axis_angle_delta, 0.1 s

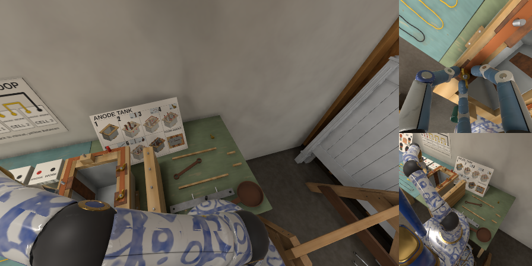R 297 527 225, 0 0 -100, 17 -98 0, 23, tips 0 -19 145, 17 10 145, -19 5 145. Base. Camera 15 129 773, 64 -19 -74, -29 -96 0

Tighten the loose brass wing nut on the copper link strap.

position: 0.1 -0.1 0.0; rotation: 0.00 0.00 1.00 29.9; gripper: 4.6; thumb: 0.0 -1.0 0.1; index: 0.8 0.5 0.1; middle: -1.2 1.2 0.1
base: 0.0 0.0 0.0
